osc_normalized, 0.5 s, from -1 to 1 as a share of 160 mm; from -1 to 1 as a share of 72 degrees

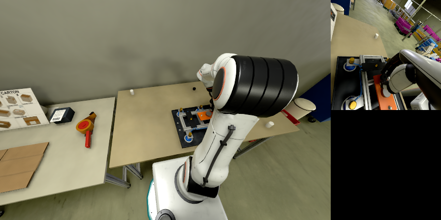R 412 -287 140, 0 -1 -100, -64 -76 0, 21, tips 21 44 176, 34 86 178, 9 87 177, -14 57 90, -30 56 81. Base. Camera 15 142 725, 62 -12 -78, -19 -98 0

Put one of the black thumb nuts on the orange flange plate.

[-0.002, -0.006, 0.002, 0.000, -0.002, -0.704, 0.91, 0.000, 0.000, 0.000, 0.000, 0.000, 0.000, 0.000, 0.000, 0.000, 0.001, 0.007, -0.038, -0.003, 0.009, -0.026, 0.000, 0.000, 0.000]
